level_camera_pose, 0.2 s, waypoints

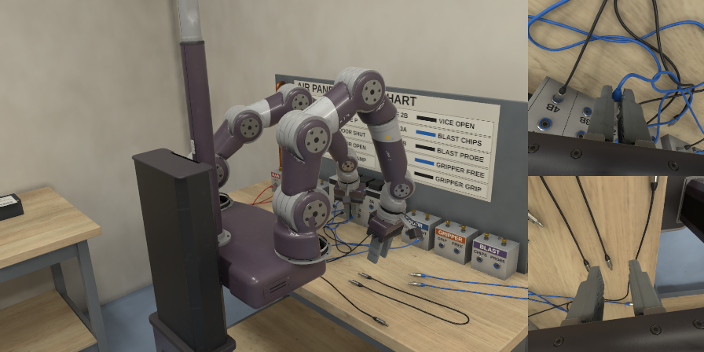R 262 658 1172, -18 97 18, -73 -1 -69, 32. L 254 703 1530, 12 96 26, -90 -1 43, 12. Base. Camera 802, -2 34 94, 100 6 0
R566664543482597518427499431032 L564676633512596526410499543012 B500500500

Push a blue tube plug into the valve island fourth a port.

R566664543482597519427500432032 L581674632522596519435500576000
